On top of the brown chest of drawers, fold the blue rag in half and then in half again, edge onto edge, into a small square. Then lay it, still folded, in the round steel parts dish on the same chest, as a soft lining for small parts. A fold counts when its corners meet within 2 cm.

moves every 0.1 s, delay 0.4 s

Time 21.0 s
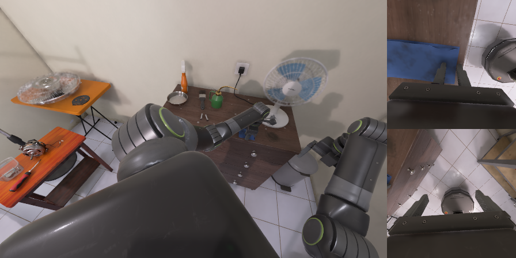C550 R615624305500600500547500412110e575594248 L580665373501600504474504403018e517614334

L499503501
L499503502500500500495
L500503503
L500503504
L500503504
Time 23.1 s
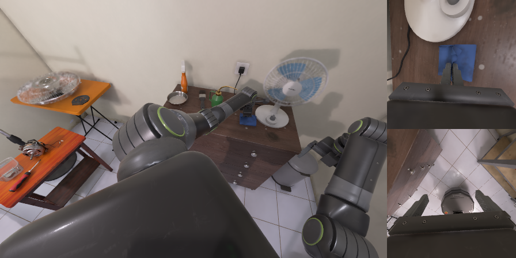C550 R615624304500600500547500412110e575594248 L589655408534591525477534409004e513603347

L501505503502500500500
L502510508504500499500
L503511509504500499500
L502509508504500499521
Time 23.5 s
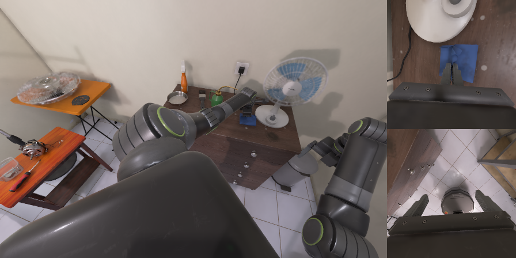C550 R615624304500600500547500412110e575594248 L589655408535590526478535409004e513604347

L501505504
hold
L499498498501500500500
hold
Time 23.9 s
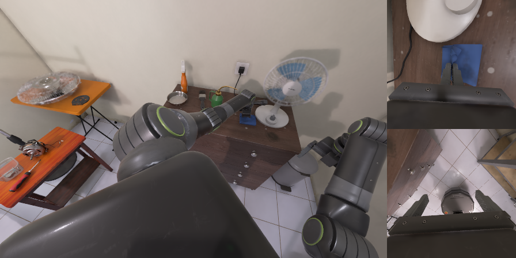C550 R615624304500600500547500412110e575594248 L590659412535589529478538410004e516602347

hold
L499495497
L497481494500499502500
L493469489500498505494
